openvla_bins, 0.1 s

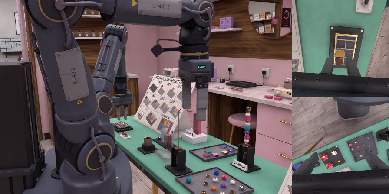R 115 29 659, 2 98 19, -12 -19 97, 110. L -129 113 1493, 2 98 20, -89 11 -44, 28. Base. Camera 451, -2 -98 -19

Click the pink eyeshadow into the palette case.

128 128 128 128 128 128 255 132 117 120 128 131 129 65 128 128 128
